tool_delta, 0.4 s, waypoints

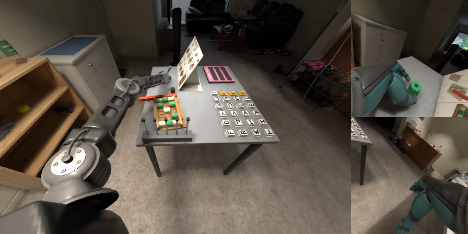R 409 398 -280, 0 100 0, 89 0 45, 96, tips 15 -12 123, 21 106 124, 4 106 125, -13 107 122. L -69 526 916, 46 59 66, 82 0 -57, 28, tips 15 -17 124, 15 -77 125, 6 -43 74, -10 -40 66. Base. Head 63 49. Camera 560, 0 75 66, 100 0 0

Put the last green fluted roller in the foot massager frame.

R500500500 L495500512500500500501t500499500i500501500m500500500r500500500 B500500500 E499500
